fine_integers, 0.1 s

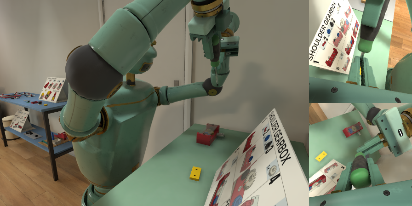R 499 -56 435, 0 71 -71, 34 66 67, 30. L 499 7 380, 0 -67 -75, -100 0 1, 5. Base. Camera 598 -583 399, -48 85 -22, 88 48 -2
49871,-5569,43510,-4813,-27432,-11413,3005,49948,741,38017,17998,-17918,6798,514,0,0,0

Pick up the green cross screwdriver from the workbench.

49873,-5562,43482,-4824,-27439,-11419,2011,49918,753,38068,17980,-17904,6834,49,16,7,-3
